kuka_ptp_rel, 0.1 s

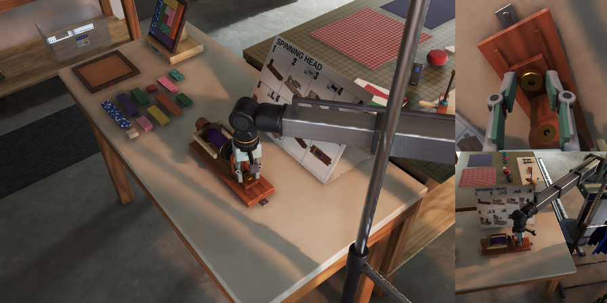R joints -37 89 201 198 0 -89 -121, 736 519 58, 0 0 -100, 38 93 0, 37. Torso joints 655. Camera 8 1016 1011, 62 -37 -70, -57 -82 -7

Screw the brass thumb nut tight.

PTP_REL {A1 0.00, A2 0.00, A3 0.1, A4 0.1, A5 -0.02, A6 -0.04, A7 11.35}
GRIP(14.5)
